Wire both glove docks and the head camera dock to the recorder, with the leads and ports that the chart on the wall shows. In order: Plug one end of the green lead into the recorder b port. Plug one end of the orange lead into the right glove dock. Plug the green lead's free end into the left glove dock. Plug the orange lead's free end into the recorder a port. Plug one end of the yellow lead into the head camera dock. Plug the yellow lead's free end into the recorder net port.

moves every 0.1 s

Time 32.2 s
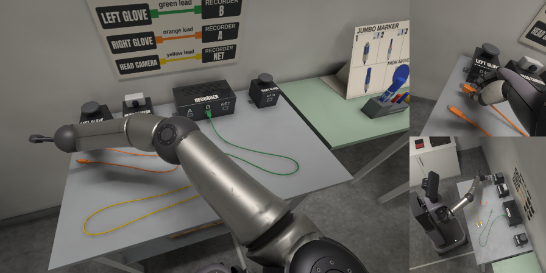C550 R398625350454589502505501600004t513532604i520549605m504548604r492535547e488567307 E474550

R500494499
hold
hold
hold
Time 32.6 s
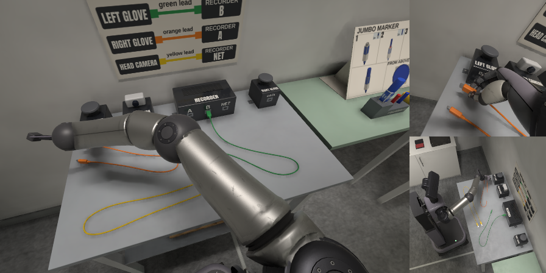C550 R398624350455589502505501600004t512532604i520548605m504549605r492536547e488567307 E474550

hold
B499497500
B497489500
B493477500
B490464500
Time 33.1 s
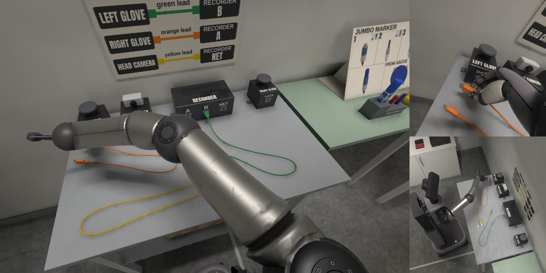C549 R398624350455589502505501600004t512532604i520548605m504549605r492536547e489567307 E474550

B487453500
B485445500
B482439500
B482435500
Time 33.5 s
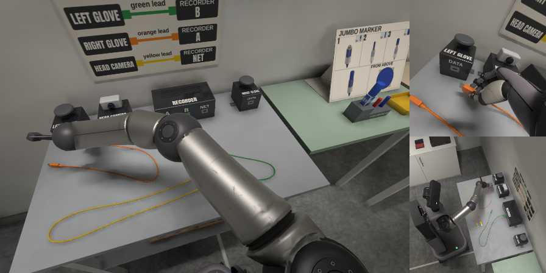C550 R399625350455589501505501600004t512532604i520548605m504549605r492536547e492566307 E474550

B481435500
B481437499
B483442500
B487449500
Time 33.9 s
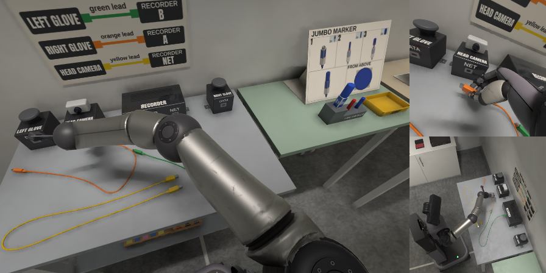C550 R398624350454589501505501600004t512532604i520548605m504549605r492536547e487567307 E474550

B489459500
B491471500
B494483500
hold
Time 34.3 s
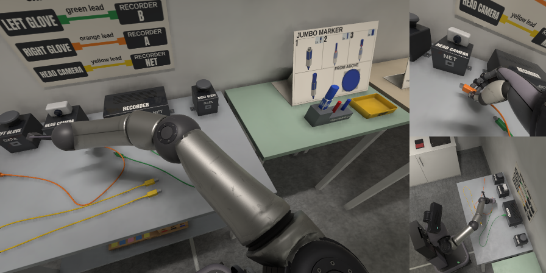C550 R397623350454589502505501600004t512532604i520548605m504549605r492536547e486567307 E474550

hold
hold
hold
hold
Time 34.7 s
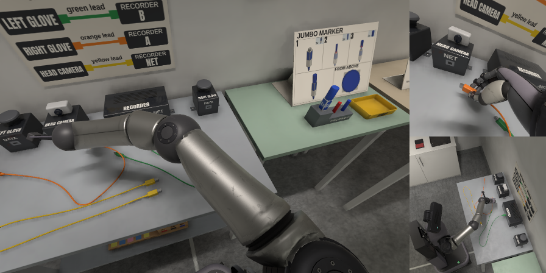C550 R398624350455589502505501600004t512532604i520548605m504549605r492536547e488567307 E474550

hold
hold
R505496498497503500500
R512494496493507501500t501515494m501493497r500501500
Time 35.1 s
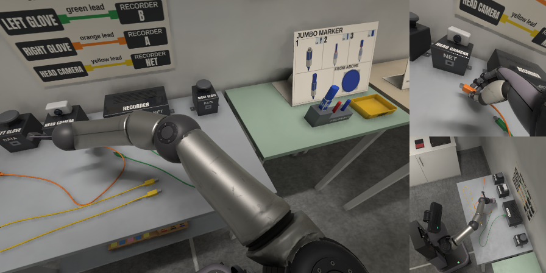C550 R398624350455589501506501600004t512532604i520548605m504549605r492536547e488567307 E474550

R525492493488511501500t501513495i498492497m501494498
R537492489484514502500t501512495i498493497
R550493486481516503500t501511496i499494498m500495498
R559494483480518504500
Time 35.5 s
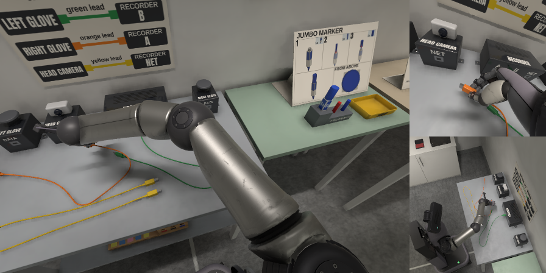C550 R407622348453588495518515597005t512531604i519548605m506549605r492536547e496562312 E474550

R565495481479519505500m499495498
R568496480479519505500t501510497
R569498480478519506500i499495498
R569499481478520507500
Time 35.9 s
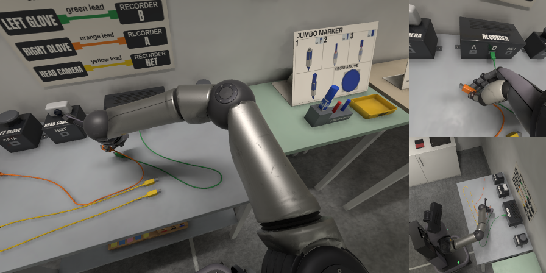C550 R426620342445583487535537586005t512531604i520548605m505549605r492536547e514556319 E474550

R569500484478520509500t502510496
R569501488479520510500
R569501494479520511500
R569502499479520512500
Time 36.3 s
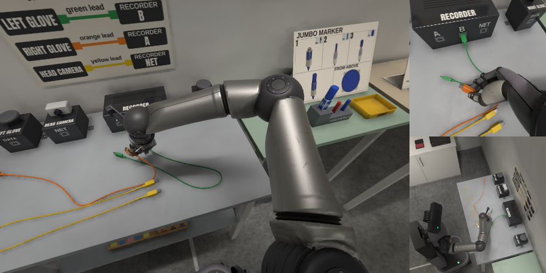C550 R447620338434573482546558567005t512531604i520548605m505549605r492536547e536556322 E474550

R568502505480521513500
R566502511481521514500
R564503517482520515500
R562504523482520516500
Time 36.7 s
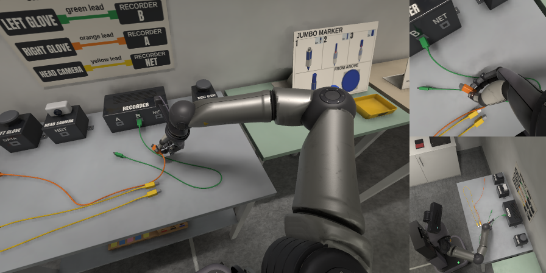C550 R466621341421559485548576543005t512531604i520548605m505549605r492536547e560561317 E474550

R559505530483519517500
R557505536485519517500
R555506541486519517500
R553506545487519517500
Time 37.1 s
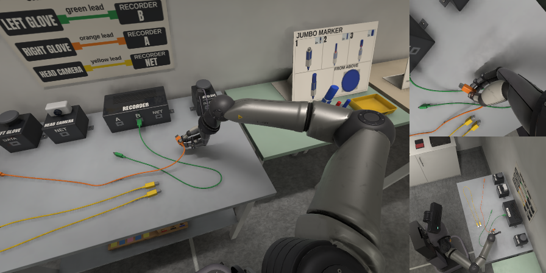C550 R484622351409542493540590519005t512531604i520548605m505549605r492536547e575567309 E474550

R551507549489518518500
R549507551490518518500
R547508554491518518500
R544508555492517517500
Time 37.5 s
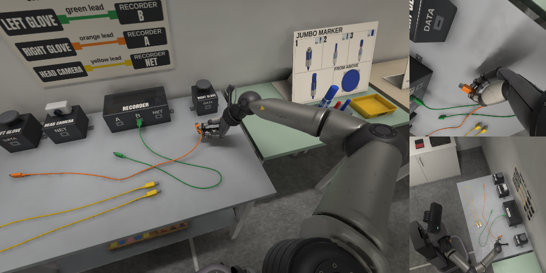C550 R498624367403524507524597502005t512531604i520548605m505549605r492536547e580572305 E474550

R536509552494514515500
R527508547496511511500
R517508538
R509506529
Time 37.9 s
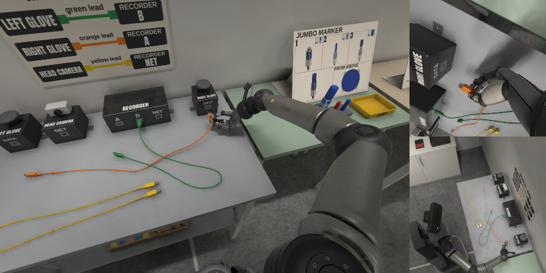C550 R508626382402511518510599494005t512531604i520548605m505549605r492536547e576575309 E474550

R504504519
R501502512
R499501506t502506499i499497499m500496498
R499500503r500500501
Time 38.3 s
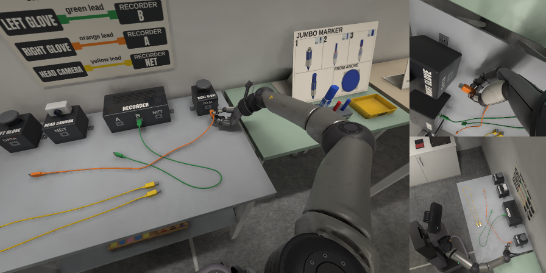C550 R510627388402511519509599493005t513531604i520548605m505549605r492536547e572576311 E474550

hold
Rt501507498
hold
hold
R499502504499498501500
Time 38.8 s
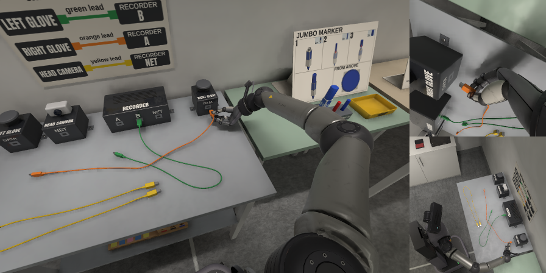C550 R509627388402511520509599493005t513530605i520549605m505549605r492536547e572576312 E474550

R497504509499496502500
R496506513498494503500
R494506514498494503500e470517515
R495504512499495503500
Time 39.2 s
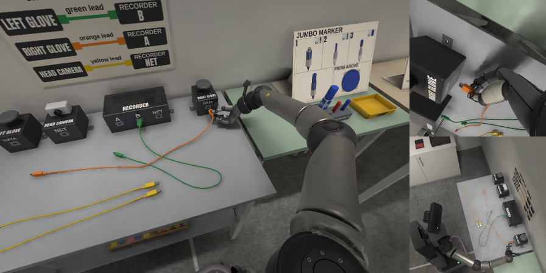C550 R509629391401509515508599492005t513530605i520549605m505549605r492536547e566579315 E474550

R495502510
R497501508
R497499507
R498500505e489507504
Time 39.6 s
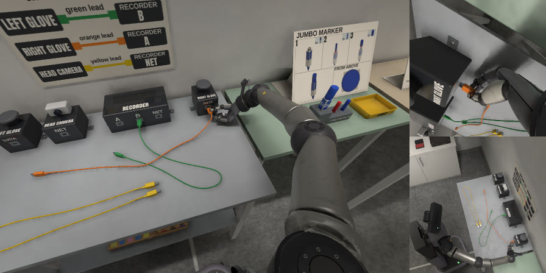C550 R508630394401507512506599492005t513530605i520549605m505549605r492536547e560582318 E474550

R498499505e491508501
R498499504
R498499504t501508497m500496498
Rt501509497i499496499m500495498
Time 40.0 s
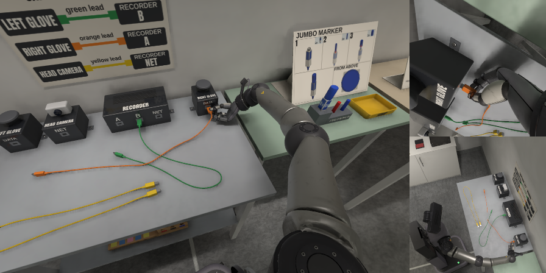C549 R507630396401507512506599492005t512530604i520548605m505549605r492536547e557584319 E474550

Rt502510497
Rt503510497r500500499
R499500501
Rt504510497m499494497
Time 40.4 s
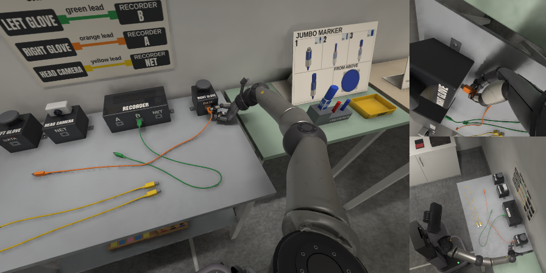C549 R507630396401507512506599492005t511531604i519548605m506549605r492536547e556585319 E474550

hold
hold
R498499502t505512496i500495498m500493497
Rt505520492i499491496m499490495r500500501
R497499505t506523490i499490496m499489494
